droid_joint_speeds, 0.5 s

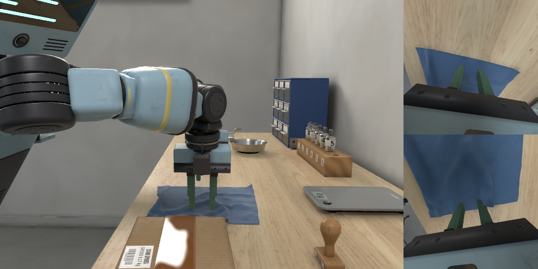R joints 136 23 -106 75 -70 80 -41, 603 -116 37, 0 11 -99, 100 0 0, 30. L joints 126 20 -89 71 97 -90 -39, 610 98 36, 0 -9 -100, 100 -1 0, 30. Torso joints 355. Camera 616 -848 286, -2 99 -15, 100 2 1

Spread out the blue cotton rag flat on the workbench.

[-0.02, 0.00, -0.08, 0.02, 0.00, -0.10, 0.00, 0.73, -0.06, 0.01, -0.03, 0.02, -0.04, 0.07, -0.01, 0.73, -0.004]
